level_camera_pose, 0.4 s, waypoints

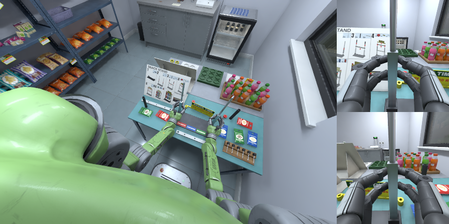R 363 743 395, 41 0 91, 91 0 -41, 13, tips 18 -14 145, 18 15 146, -18 14 146, -18 -14 146. L 98 743 513, 40 0 91, 91 1 -40, 13, tips 18 14 146, 18 -15 146, -18 -15 145, -18 14 145. Base. Camera 915, 0 86 51, 100 0 0
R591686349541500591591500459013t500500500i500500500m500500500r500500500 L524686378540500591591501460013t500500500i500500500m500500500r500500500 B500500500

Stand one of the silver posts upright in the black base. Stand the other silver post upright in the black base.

R591687348540500592592500460000t500532480i500454466m500454466r500545467 L525687378540500591591500460000t500468481i500547465m500545468r500457470
